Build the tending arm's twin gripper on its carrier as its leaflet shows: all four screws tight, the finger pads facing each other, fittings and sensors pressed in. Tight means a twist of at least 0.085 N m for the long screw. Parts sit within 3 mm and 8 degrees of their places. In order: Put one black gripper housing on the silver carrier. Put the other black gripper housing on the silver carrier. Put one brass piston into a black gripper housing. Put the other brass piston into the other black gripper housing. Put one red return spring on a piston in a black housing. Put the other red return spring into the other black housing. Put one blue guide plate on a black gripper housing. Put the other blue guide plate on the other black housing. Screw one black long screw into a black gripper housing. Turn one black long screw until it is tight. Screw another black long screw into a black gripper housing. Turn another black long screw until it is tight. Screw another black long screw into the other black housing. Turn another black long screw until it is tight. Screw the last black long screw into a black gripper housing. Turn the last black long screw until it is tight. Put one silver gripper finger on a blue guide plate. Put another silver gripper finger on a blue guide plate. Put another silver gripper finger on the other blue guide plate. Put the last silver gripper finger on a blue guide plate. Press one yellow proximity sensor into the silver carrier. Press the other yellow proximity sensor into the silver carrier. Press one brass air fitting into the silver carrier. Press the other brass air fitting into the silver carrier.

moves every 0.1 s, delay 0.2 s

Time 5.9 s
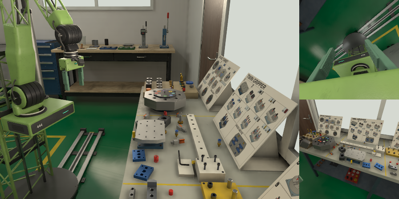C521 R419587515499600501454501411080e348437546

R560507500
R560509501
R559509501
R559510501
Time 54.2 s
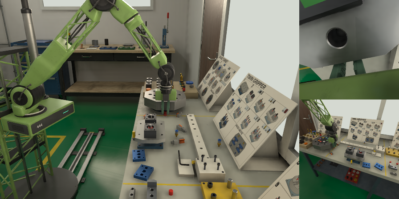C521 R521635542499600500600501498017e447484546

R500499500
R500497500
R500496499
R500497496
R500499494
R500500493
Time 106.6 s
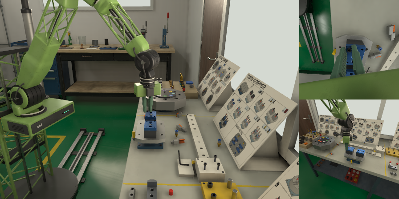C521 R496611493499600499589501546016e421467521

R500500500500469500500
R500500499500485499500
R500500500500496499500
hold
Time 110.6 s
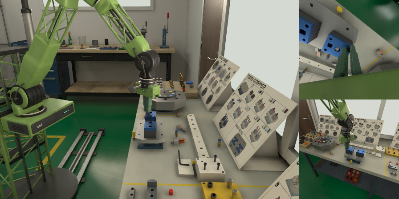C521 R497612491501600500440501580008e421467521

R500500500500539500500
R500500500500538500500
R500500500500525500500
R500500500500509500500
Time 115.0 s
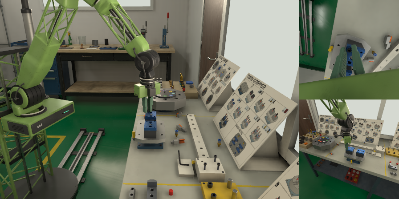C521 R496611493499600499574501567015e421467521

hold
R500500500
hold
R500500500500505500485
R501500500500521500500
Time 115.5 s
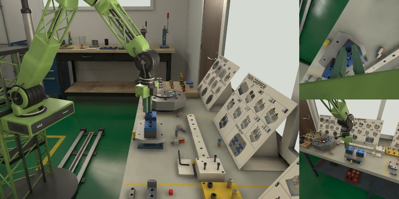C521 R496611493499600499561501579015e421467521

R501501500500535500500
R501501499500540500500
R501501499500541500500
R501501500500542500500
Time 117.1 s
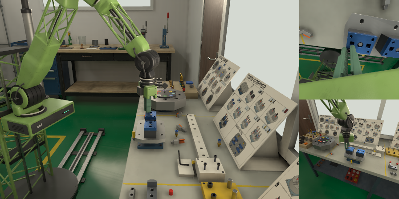C521 R499612493499600501523501403008e421467521

R500500500500539500500
R500500500500538500500
R500500500500539500500
R500500500500539500500
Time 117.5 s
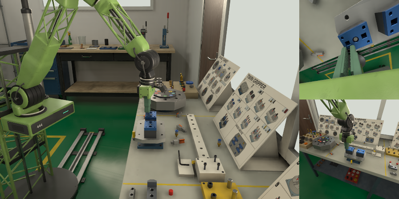C521 R499612492500600501457501410008e421467521

R500500499500539500500
R500500499500539500500
R500500500500539500500
R501500500500538500500
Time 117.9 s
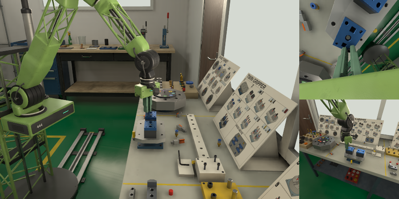C521 R499612491501600501414501450008e421467521

R501500500500538500500
R501500500500539500500
R501500500500539500500
R501500500500539500500
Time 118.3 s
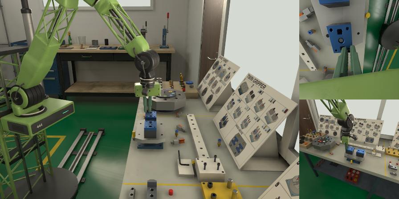C521 R498612491501600501400501507008e421467521

R501500500500540500500
R501500500499541500500
R501500500500541500500
R501500500500541500500
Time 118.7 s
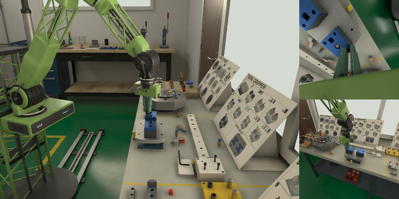C521 R497612491501600499422501563008e421467521

R501500500500541500500
R501500500500541500500
R501500500500540500500
R501499500500531500500
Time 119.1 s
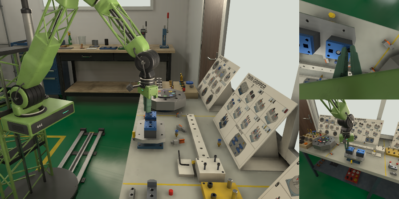C521 R496612491500600499467501594008e421467521

R501499500500515500500
hold
hold
R501499500500482499514
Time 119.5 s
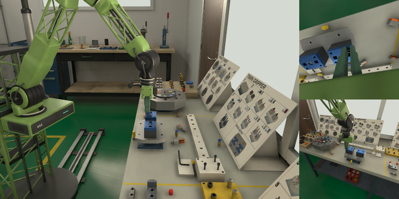C521 R496612492500600499503501600008e421467521

R501499501500465499507
R501499501500460499500
R501500500500460500500
R500500499500460500500
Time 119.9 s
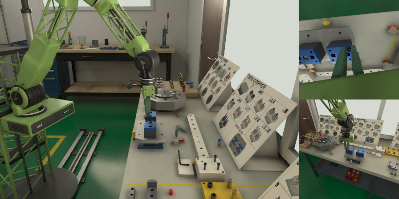C521 R497611492501600499470501595016e421467521

R500500500500461500500
R499499500500461500500
R500500500500461500500
R500500500500461500500
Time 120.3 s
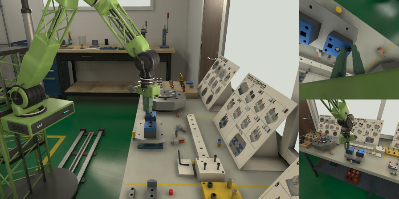C521 R497611491501600500417501555016e421467521

R500501500500461500500
R500501500500461500500
R500500500500461500500
R500499500500461500500
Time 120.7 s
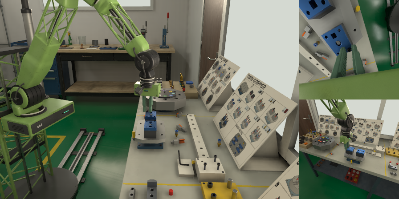C521 R498612491501600501400501498016e421467521

R500500500500461500500
R500500499500461500500
R500500499500460500500
R500500500500460500500
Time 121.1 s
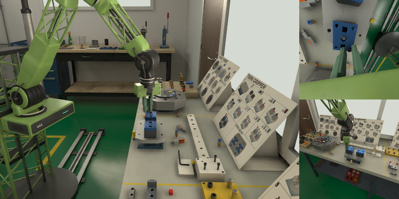C521 R499611492501600501419501442016e421467521

R500500501500460500500
R500500501500459500500
R500500500500459500500
R500500500500459500500
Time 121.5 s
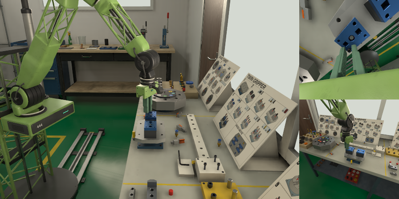C521 R499611493500600502468501405016e421467521

R500500500500459500500
R500500500500459500500
R500500500500459500500
R500499500500459500500
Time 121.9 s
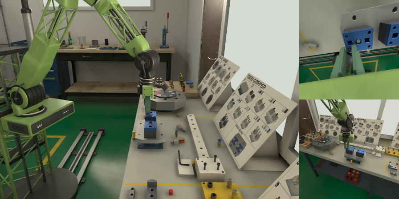C521 R499611493499600501522501403016e421467521

R500500500500459500500
R500500500500459500500
R500500500500459500500
R500500500500460500500
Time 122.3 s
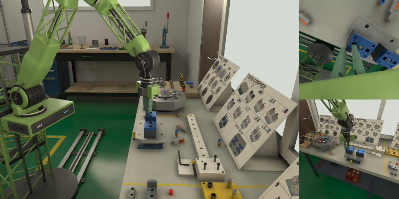C521 R498611494498600500580502441016e421467521

R501500500500460500500
R501500500500459500500
R500500499500459500500
R499500499500459500500
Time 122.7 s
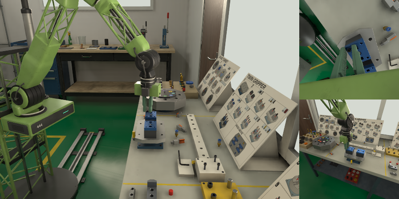C521 R497611494498600499600502491016e421467521

R499500500500459500500
R500500501500460500500
R500500500500460500500
R500500500500467500500
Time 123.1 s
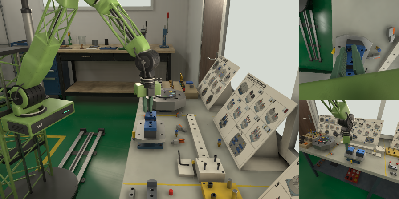C521 R496611493499600499582502558016e421467521

R500500500500483500500
hold
hold
R500500500500517500485
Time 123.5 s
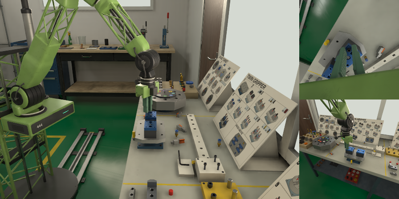C521 R496611493499600498560502580016e421467521

R500501500500535500500
R500501499500541500500
R500500500500541500500
R500500500500541500500
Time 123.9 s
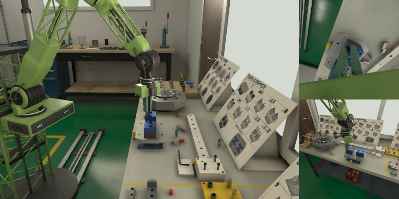C521 R496611493499600499584502555009e421467521

R500500500500541500500
R500500500500541500500
R501500500500541500500
R501500500500540500500
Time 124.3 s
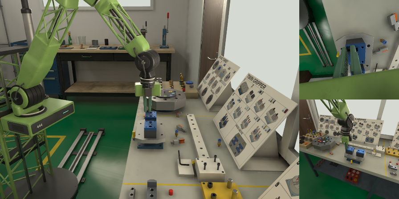C521 R497611494498600499600502495009e421467521

R501500500499540500500
R501500500499541500500
R501500500500541500500
R501500500500541499500
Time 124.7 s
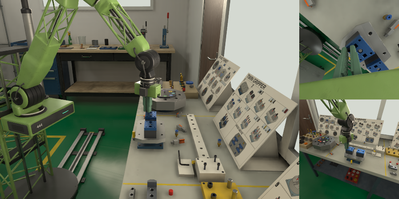C521 R498611494498600500573502432009e421467521

R501500500500541499500
R501500500500541500500
R501500500500541500500
R501501500500541500500
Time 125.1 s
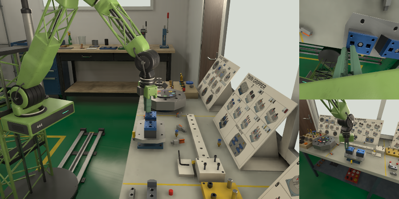C521 R499611493499600501526501404009e421467521

R500501500500541500500
R500501500500540500500
R501501499500540500500
R501501500500541500500
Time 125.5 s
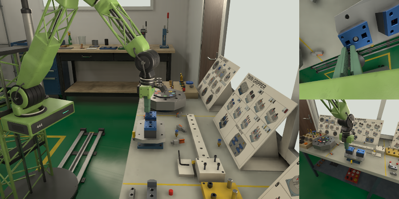C521 R499611493499600502465501406009e421467521

R501501500500541500500
R501501499500541499500
R501501499500541500500
R500501499500540500500
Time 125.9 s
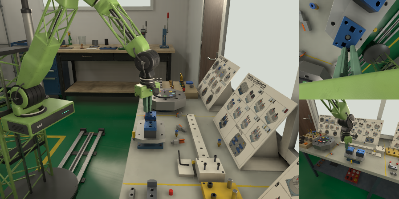C521 R499611492501600502412502452009e421467521

R501501499499539500500
R500501499499539500500
R501500499500539500500
R501500499500538500500
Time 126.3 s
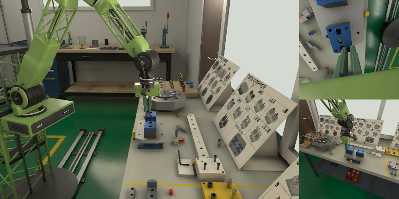C521 R498612491501600501400501503009e421467521

R501500499499538500500
R501500499499539500500
R501500499500539499500
R501500499500539499500
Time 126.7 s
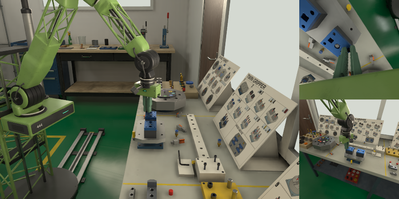C521 R497612491501600500424501564008e421467521

R500500499500539500500
R500500499499539500500
R500500499499539500500
R500500500500531500500
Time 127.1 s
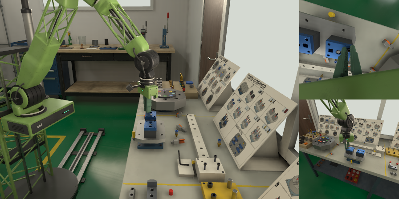C521 R496612491501600499466501594008e421467521

R500500500500515500500
R500500500500504500500
hold
hold
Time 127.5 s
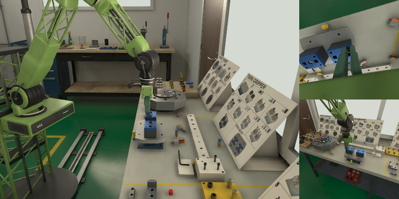C521 R496612492501600499502501600008e421467521

R500500500500483500514
R500499500500466500507
R500499500500461501500
R500500500500460501500
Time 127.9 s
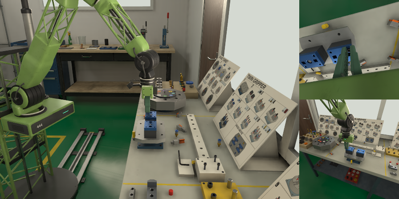C521 R496612492501600499484501599012e421467521

R500501500500459500500
R499500500500459500500
R500499500500459500500
R500500500501459500500
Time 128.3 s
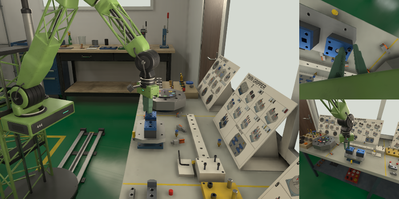C521 R497611491501600499430501571016e421467521

R500500499500459500500
R500500499500459500500
R500500501500459500500
R500500500500460500500
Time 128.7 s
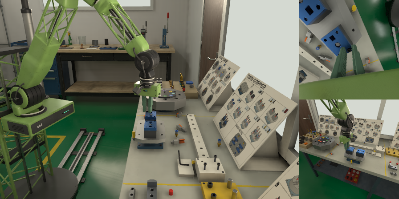C521 R498611491501600500401501516016e421467521

R500500500500460500500
R500500500500459500500
R500500500500459500500
R500500500500459500500
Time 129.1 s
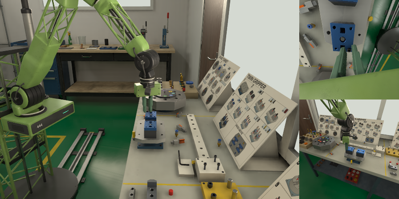C521 R499611491501600501414501448016e421467521

R500500500500459500500
R500500501500459500500
R500500500500459500500
R500500500500460500500
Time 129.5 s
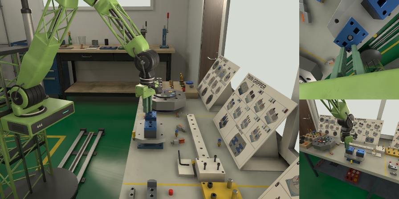C521 R499611492500600501461501408016e421467521

R500500500500460500500
R500500500500459500500
R500500499500459500500
R500500499499459500500
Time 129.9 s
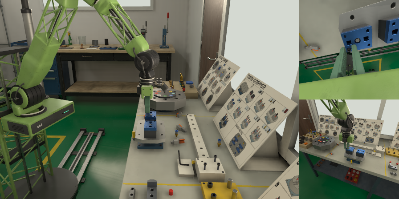C521 R499611493499600501515501401016e421467521

R500500500499459500500
R500500501500459500500
R500500500500459500500
R500500500500459500500
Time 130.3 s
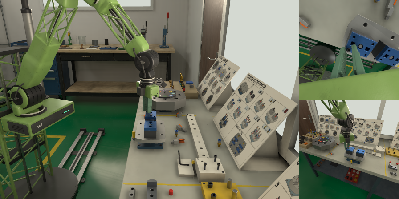C521 R498611494499600500570501429016e421467521

R501500500500460500500
R501501500500460500500
R500500500500459500500
R500500500500459500500
